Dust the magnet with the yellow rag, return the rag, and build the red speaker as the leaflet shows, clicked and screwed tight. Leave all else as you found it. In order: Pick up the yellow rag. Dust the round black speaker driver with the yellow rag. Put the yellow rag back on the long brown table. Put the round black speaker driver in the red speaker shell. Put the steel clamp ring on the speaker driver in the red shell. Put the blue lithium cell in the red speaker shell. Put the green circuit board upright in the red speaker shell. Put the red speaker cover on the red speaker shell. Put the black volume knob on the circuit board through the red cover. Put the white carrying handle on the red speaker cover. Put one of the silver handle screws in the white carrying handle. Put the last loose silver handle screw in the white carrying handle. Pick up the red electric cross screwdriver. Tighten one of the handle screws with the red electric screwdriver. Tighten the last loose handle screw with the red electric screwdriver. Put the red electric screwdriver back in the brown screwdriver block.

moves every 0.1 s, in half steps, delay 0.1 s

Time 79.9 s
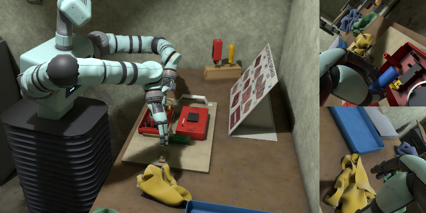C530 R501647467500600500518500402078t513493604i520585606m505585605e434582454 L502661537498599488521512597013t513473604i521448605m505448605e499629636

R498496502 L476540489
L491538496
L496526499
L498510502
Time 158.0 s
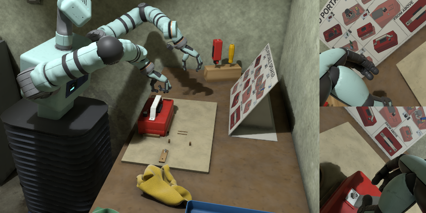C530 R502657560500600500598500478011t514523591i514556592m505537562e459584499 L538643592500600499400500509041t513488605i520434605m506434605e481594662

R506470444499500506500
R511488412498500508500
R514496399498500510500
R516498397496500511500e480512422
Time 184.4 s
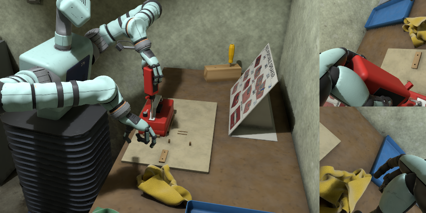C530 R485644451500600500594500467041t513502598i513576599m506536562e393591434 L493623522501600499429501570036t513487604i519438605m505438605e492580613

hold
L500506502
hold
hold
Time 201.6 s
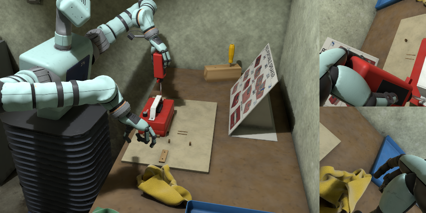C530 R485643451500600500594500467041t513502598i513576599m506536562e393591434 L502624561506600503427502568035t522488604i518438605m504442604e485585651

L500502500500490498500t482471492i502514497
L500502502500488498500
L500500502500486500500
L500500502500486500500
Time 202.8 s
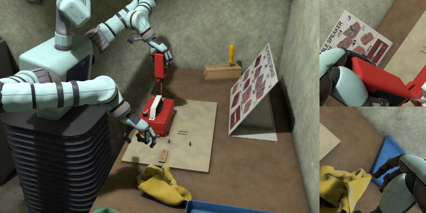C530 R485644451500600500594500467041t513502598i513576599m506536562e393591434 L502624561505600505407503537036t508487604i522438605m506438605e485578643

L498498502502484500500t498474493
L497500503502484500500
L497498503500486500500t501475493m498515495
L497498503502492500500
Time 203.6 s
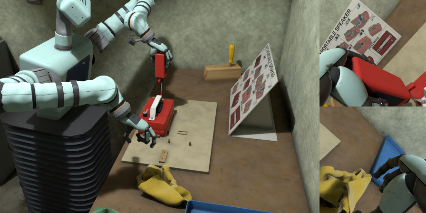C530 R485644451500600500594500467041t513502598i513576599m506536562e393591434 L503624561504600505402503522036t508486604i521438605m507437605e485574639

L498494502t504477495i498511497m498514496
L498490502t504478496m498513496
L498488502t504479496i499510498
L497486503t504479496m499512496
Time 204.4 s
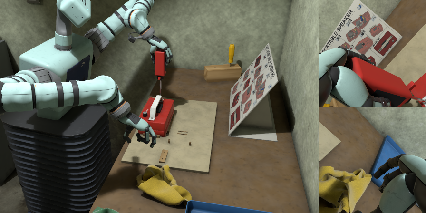C530 R485643451500600500594500467041t513502598i513576599m506536562e393591434 L502621561504600506402503522037t511487604i521438605m506438605e484573639

Lt504480496
hold
hold
L499476506
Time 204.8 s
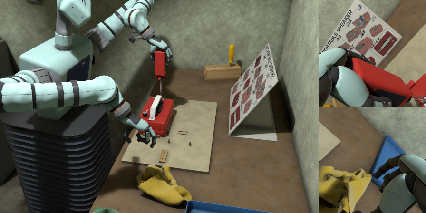C530 R485644451500600500594500467041t513502598i513576599m506536562e393591434 L502621561504600506402503522037t512487604i520438605m505438605e484573639

L502458509
L517462526500496500500
L535476546500494500500
L552488564500494500500
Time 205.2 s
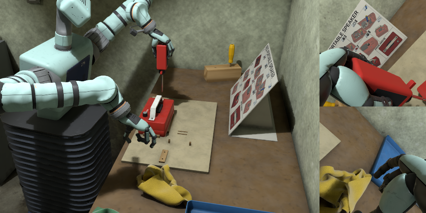C530 R485644451500600500594500467041t513502598i513576599m506536562e393591434 L505615565504600506402502520037t513487604i520438605m505438605e482572642

L559496576500492498500
L562498583500490498500
L560500582502490498500
L560500581502490498500
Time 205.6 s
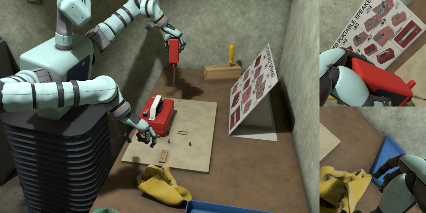C530 R485644451500600500594500467041t513502598i513576599m506536562e393591434 L519615582504600506401503514037t513487604i520438605m505438605e479579654

L561498579500490498500
L561498579500492498500
L560498581502492498500
L560498581502490498500
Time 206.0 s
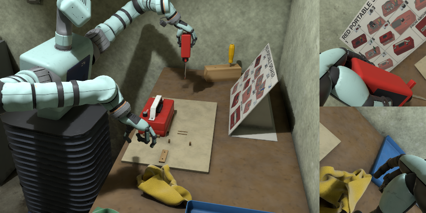C530 R485644451500600500594500467041t513502598i513576599m506536562e393591434 L533616599504600507400503508037t513487604i520438605m505438605e475585664

L560498581500490498500
L561496579500492498500
L563496579502492498500
L563498579502490498500
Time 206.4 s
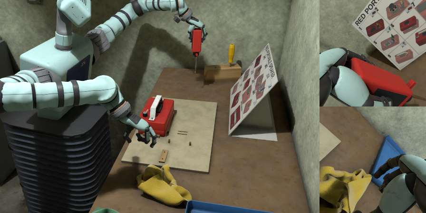C530 R485643451500600500594500467041t513502598i513576599m506536562e393591434 L547616617503600508400503501037t513487604i520438605m505438605e473589668

L563498577501490496500
L562496575501490496500
L559494576501490496500e517502485
L559496576500492498500e521502480
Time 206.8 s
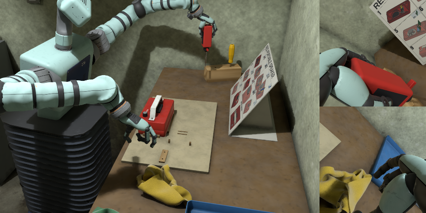C530 R485643451500600500594500467041t513502598i513576599m506536562e393591434 L562617635503600509400503493037t513487604i520438605m505438605e474591668

L562500575502492498500e531508472
L557512568e531514472
L547520557501498496500e530516476
L529524535e522516484
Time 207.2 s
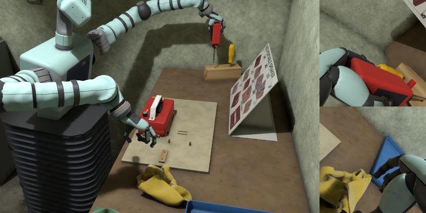C530 R485644451500600500594500467041t513502598i513576599m506536562e393591434 L575620652502599510401503489037t513487604i520438605m505438605e479593663

L511524515e511512494
L502512502
hold
hold
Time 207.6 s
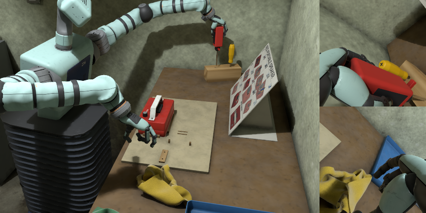C530 R485643451500600500594500467041t513502598i513576599m506536562e392591434 L578625656504599510401505488037t513487604i520438605m505438605e481595662

hold
Lt500480496
hold
L495492497
hold
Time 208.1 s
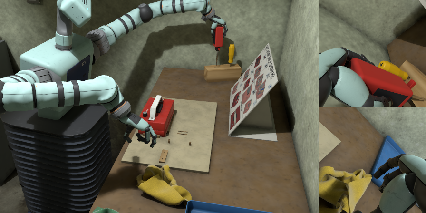C530 R485644451500600500594500467041t513502598i513576599m506536562e393591434 L579625656504599510401505488037t513487604i520438605m505438605e481595662

L495494497
hold
hold
hold
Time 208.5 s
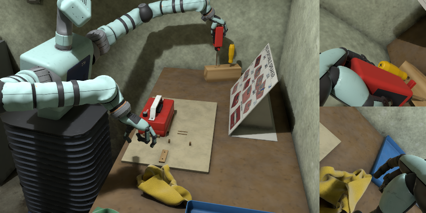C530 R485643451500600500594500467041t513502598i513576599m506536562e393591434 L578624655504599510401505488037t513487604i520438605m505438605e481595662

hold
L496498499500502502500
L494502499502504502500
L495502497502504502500
L494502499
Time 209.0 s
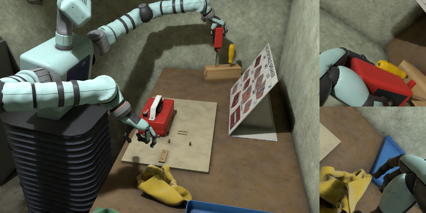C530 R485643451500600500594500467041t513502598i513576599m506536562e393591434 L578626655503599511401504490037t513487604i520438605m505438605e481595662

L496502499
L496504499
L497504497
L496502499
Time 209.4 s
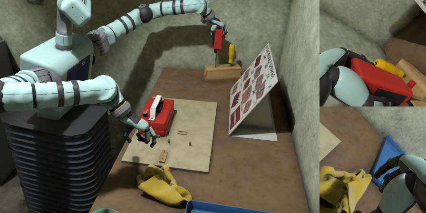C530 R485643451500600500594500467041t513502598i513576599m506536562e393591434 L578628655502599511400503491037t513487604i520438605m505438605e481596663

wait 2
L496494499
hold
L496502499
L496516499
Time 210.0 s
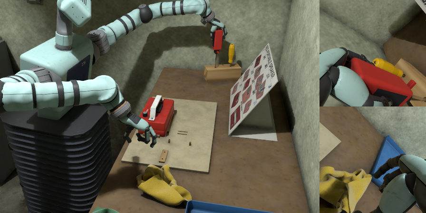C530 R485643451500600500594500467041t513502598i513576599m506536562e393591434 L578629655502599510400503491037t513487604i520438605m505438605e481596663

L496524499
L495526497
L494526499
L496526499
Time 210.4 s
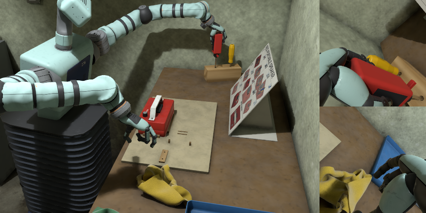C530 R485644451500600500594500467041t513502598i513576599m506536562e393591434 L578635655502599511400503491037t513487604i520438605m505438605e481598664

L497526497
L495524497
L494516499
L496502499
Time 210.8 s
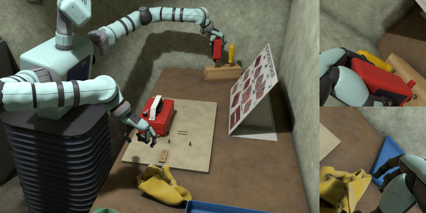C530 R485643451500600500594500467041t513502598i513576599m506536562e393591434 L578642655502599511400503491037t513487604i520438605m505438605e480600665

hold
hold
L496496499t500490499i499505500m500505499
Lt500501500i500501500m500501500
Li500499500m500499500
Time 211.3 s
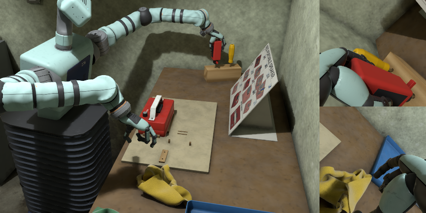C530 R485643451500600500594500467041t513502598i513576599m506536562e393591434 L578643655502599510400503491038t513488605i520437605m505438606e480600666

Lt500501500i500498500m500498500
Lt500501500i500498500m500498500
Lt500502500i500497500m500498500
Lt500507500i500492500m500491500
Lt500511500i500487500m500486500
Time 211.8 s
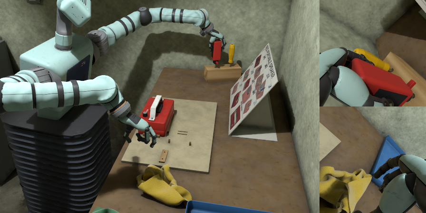C530 R485643451500600500594500467041t513502598i513576599m506536562e393591434 L577643655502599510400503491043t513490605i520435605m505435606e480600665

Lt500510500i500488500m500487499
Lt500506500
hold
hold
